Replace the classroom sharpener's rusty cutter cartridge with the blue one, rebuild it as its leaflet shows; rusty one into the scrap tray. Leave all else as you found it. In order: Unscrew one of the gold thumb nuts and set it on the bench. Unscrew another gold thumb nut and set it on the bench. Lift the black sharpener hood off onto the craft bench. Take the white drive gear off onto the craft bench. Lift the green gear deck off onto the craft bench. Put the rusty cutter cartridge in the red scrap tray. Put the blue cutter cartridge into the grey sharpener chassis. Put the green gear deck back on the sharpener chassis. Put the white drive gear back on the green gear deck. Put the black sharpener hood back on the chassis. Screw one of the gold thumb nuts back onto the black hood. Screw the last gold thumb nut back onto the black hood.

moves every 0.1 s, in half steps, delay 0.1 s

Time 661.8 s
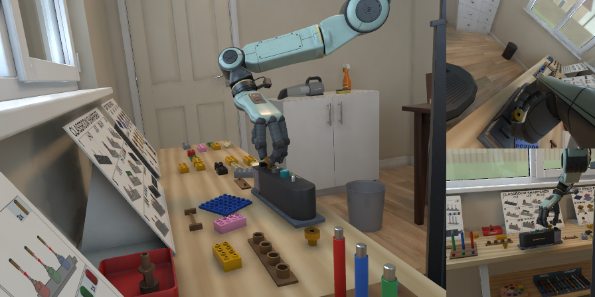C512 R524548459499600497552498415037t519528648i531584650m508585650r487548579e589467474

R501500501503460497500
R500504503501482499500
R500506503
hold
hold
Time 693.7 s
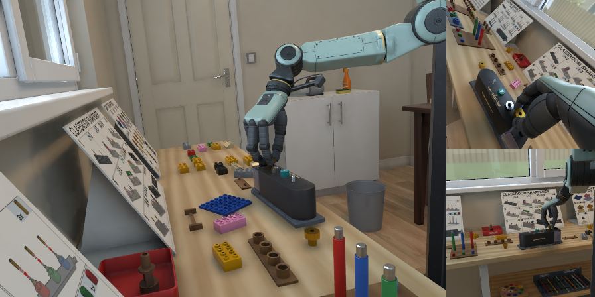C512 R525549459498600499426498433016t519540648i532574649m508576649r486552567e628477469

R497500500501518501500
hold
R496500501500502500500
hold
hold
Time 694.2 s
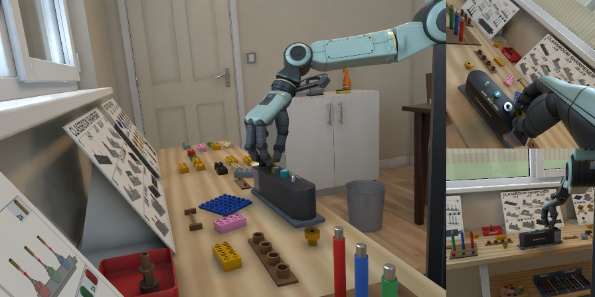C512 R525549459498600499416498446016t519540648i532574649m508576649r486552567e632477468

R496500501501508501500
R497498500501518501500
R497498500500526500500
R496500501500534500500
R496500501501538501500
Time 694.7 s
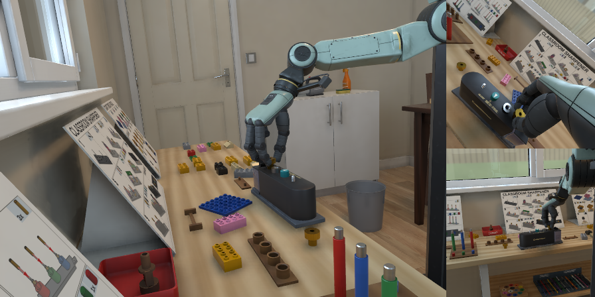C512 R525549459498600499410498457016t519540648i532574649m508576649r486552567e635477467

R497500500501536501500
R497500500500530500500
R496500501500522500500
hold
R497500503503502500500
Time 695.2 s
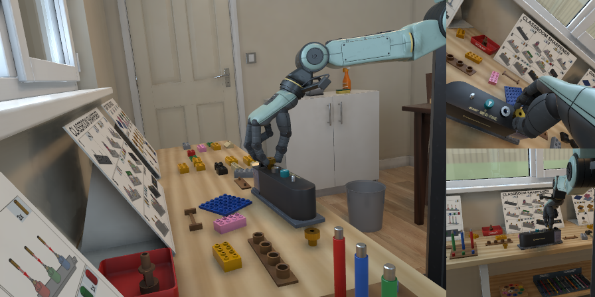C512 R525549459497600499401497485016t519540648i531574649m508576649r486552567e639477467

hold
hold
R497500503500508500500
R496500501500518500500
R496500501500528500500
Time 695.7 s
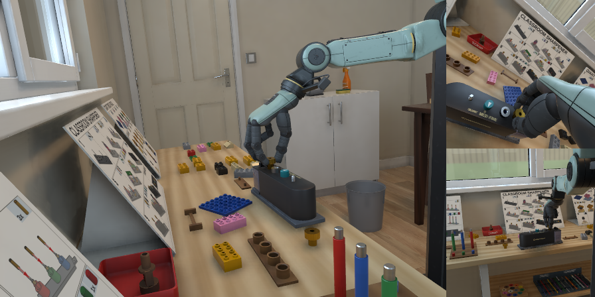C512 R525549459497600500401497489016t519540648i532574649m508576649r486552567e640477468

R496500501501534499500
R496500501501536499500
R497500503501536501500
R497500503501530501500
R497500503501522499500
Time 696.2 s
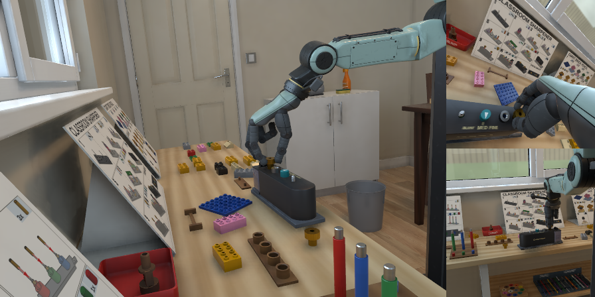C512 R524549459497600501402497520016t519540648i531574649m508576649r486552567e640477468

R497500503501512499500
hold
hold
R497500503501508499500
R497500503501518499500i496481493m500486494
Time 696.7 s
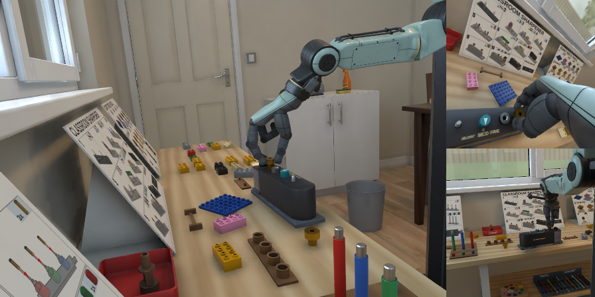C512 R524549458497600501405497530016t519540648i531573649m508576649r486552567e639477468

R497500503501526499500
R497500503500534500500
R497500503500538500500
R497500503501538499500
R497500503501530499500
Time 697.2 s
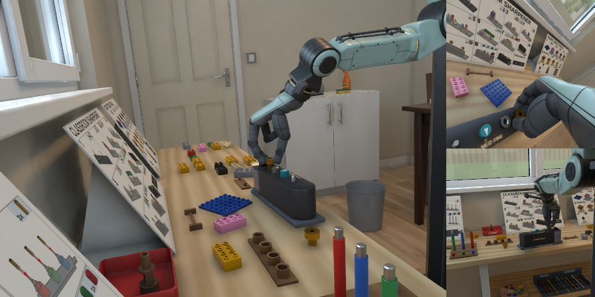C512 R524549458498600501416497554016t518539648i531573649m508576649r486552567e635477468

R499500504501522499500
R499500504501512499500
hold
Rt509536485i496483493
hold
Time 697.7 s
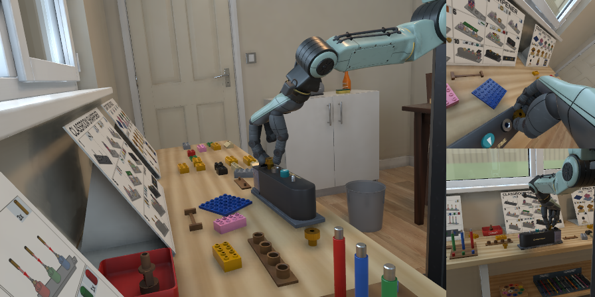C512 R524549458498600502426497567016t517539648i531573649m508576649r486552567e631477467

R499500504501502499500
R500500503501508499500
R500500503501518499500
R499500504501528499500
R499500504501534499500
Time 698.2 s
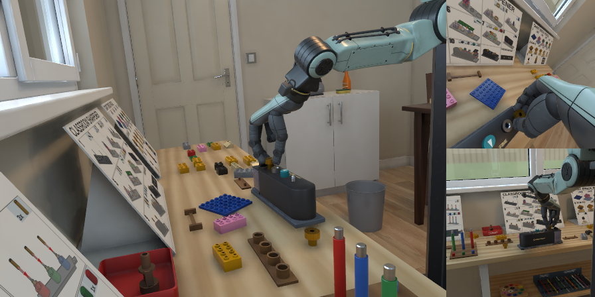C512 R524549458498600502430497572016t517539648i530573649m508576649r486552567e629477466

R500500503501538499500
R500500506500538497500
R500500506500532497500t511536484
R501500504501524499500
hold
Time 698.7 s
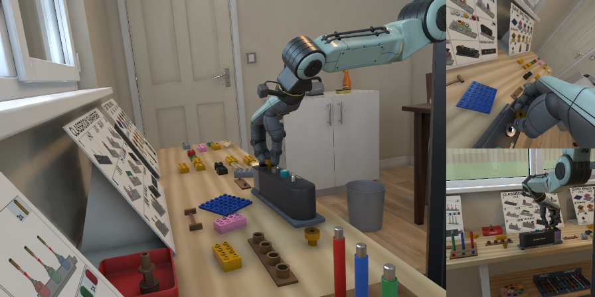C512 R523549459499600502456498590016t515539648i530572649m508577649r486552567e620476462

hold
hold
R503500506501512499500t514536484
R503500506501524499500
R501500504500534497500
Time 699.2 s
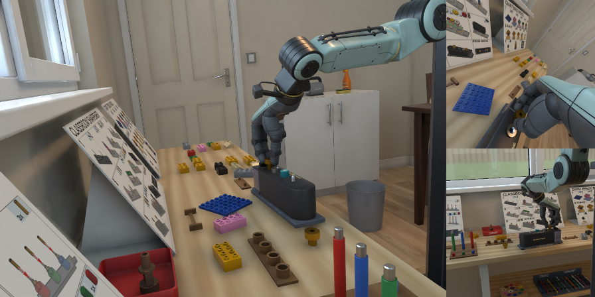C512 R523549459499600502463497593016t515539648i530572649m508577649r486552567e618476461

R501500504500542497500
R501500504501538499500
R504500504501528499500
R504500504500516497500t517537484m499484493
hold
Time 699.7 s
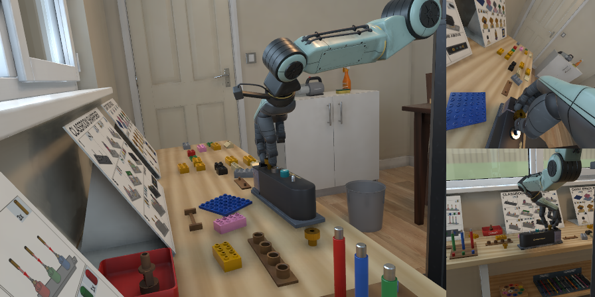C512 R523549459499600503492497600016t513540648i530572649m508578649r486552567e609474458

hold
Rt510519494i499492497m499491497
Rt499500500i500499500m500499500
Rt500499500i500501500m500501500
hold
Rt502501500i499501500m500501500
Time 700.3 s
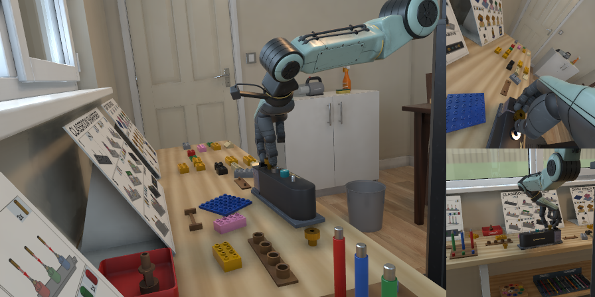C512 R523549459500600502494498600019t512537648i531572649m508579650r486552567e608473458

Rt501500500i499501500m500501500
Rt501497499i499505500m500505500r500500501
Rt505490500i500511500m500508500r500498505
Rt507486500i500516500m500511500r500499506
Rt505491500i501509500m500507500r501499506
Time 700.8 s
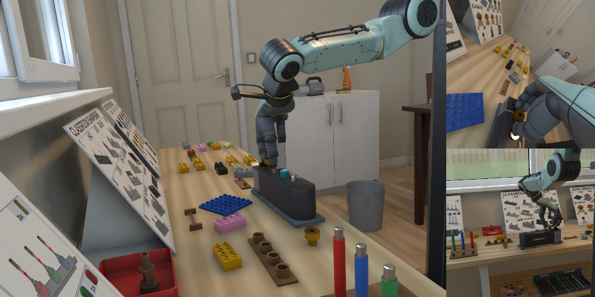C512 R524549459501600502495498600035t516530648i530582649m508586649r486550570e608473458

Rt502497500i501502500m500503500r501499506
Rm500499500r500499505
Rt500501501i500499501m500498501r500499504
Rm500497500
Rm500498500
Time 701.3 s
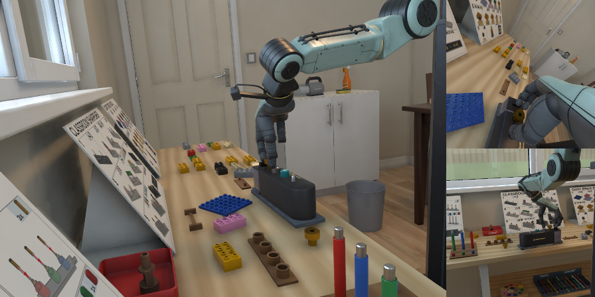C512 R524549459501600502495498600045t519524649i531588650m508589650r486549579e608473458

hold
Rr500500501
R500494500500498500500
R500486500500494500500
R500478500500490500500
R500468497500484500500
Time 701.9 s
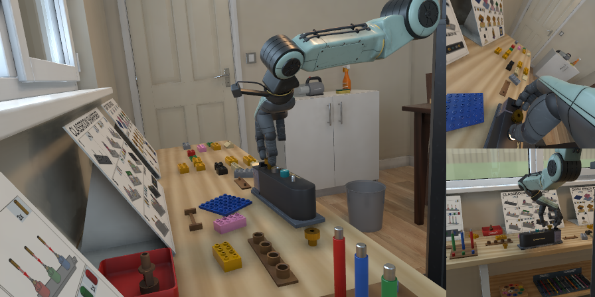C512 R524547459501600502492498600044t519524649i531588650m508588650r487549580e609474458

R503470489500476500500
R508482476500470500500
R509492466500466500500
R511496465500464500500
R511494465499462501500
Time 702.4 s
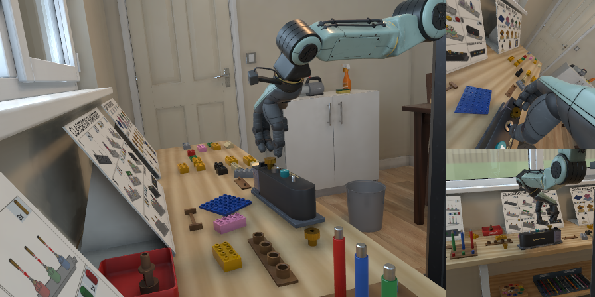C512 R525542453500600503466498594044t519524649i531588650m508588650r487549580e616475460

R509494466499462501500
R511496465500464500500
R509498461500464500500
R509502458500464500500
R508504453499464501500
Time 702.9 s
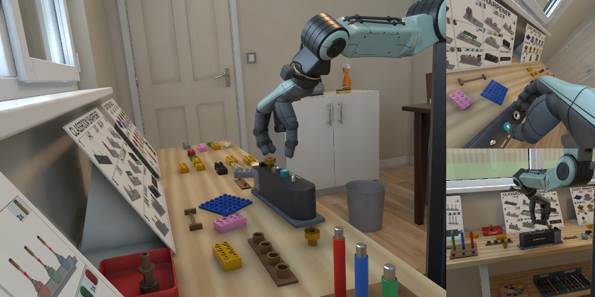C512 R527541443499600503435497576044t519524649i531588650m508588650r487549580e625477463

R509506452497462500500
R509504452497462500500
R509504452500464500500
R508506451500464500500
R508506451497464500500
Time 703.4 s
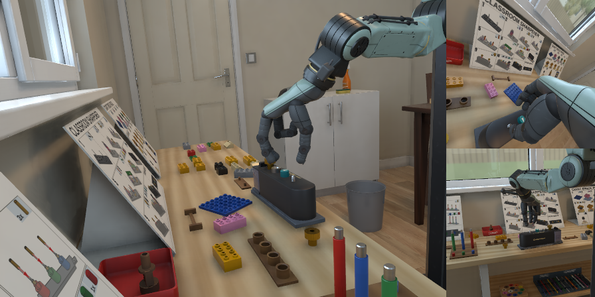C512 R529542430498600503413497549044t519524649i531588650m508588650r487549580e630477465

R509506452497464500500
R509504452499464501500
R511504451499462501500
R509512452499462499500
R507526452499464499500
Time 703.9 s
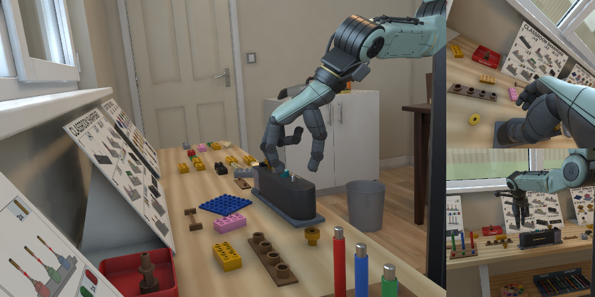C512 R532544416497600502401497515044t519524649i531588650m508588650r487549580e632477466

R504534452497464500500
R505534451497464500500
R505534451499464499500
R505536451500462500500
R504538460499468501500
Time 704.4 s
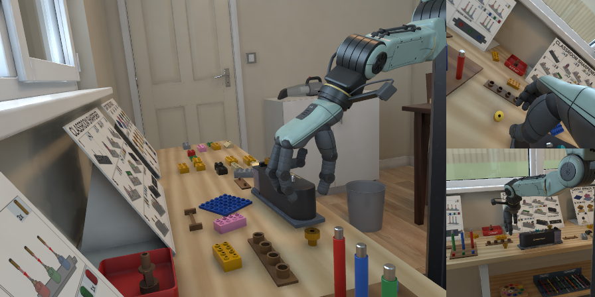C512 R533553402498600501402498480044t519524649i531588650m508588650r487549580e629477464

R502540476497476500500
R500536486497482500500
R499528493497488500500
R500518497
hold
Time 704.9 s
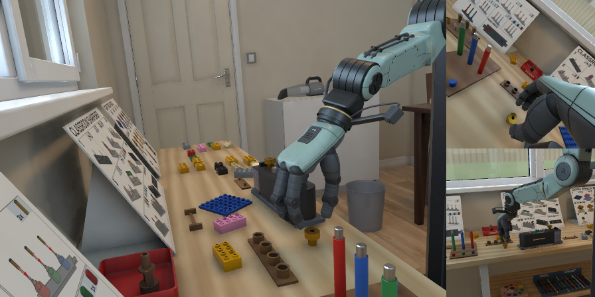C512 R534562396497600500408498462044t519524649i531588650m508588650r487549580e626477461

R501500499500500500500
hold
hold
R500504500
R501510501
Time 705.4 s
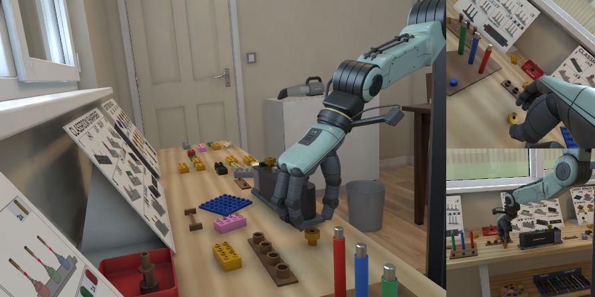C512 R534562396497600500408498462044t519524649i531588650m508588650r487549580e626477461

R500516500
R500520500
R500520500
R501520501
R500516500
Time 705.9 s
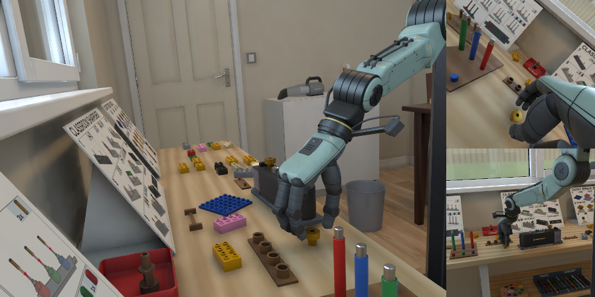C512 R534567396498600500408498462044t519524649i531588650m508588650r487549580e624476460

R501512499
hold
hold
hold
Rt500504500i500495500m500497500
Rt500506500i500494500m500495500
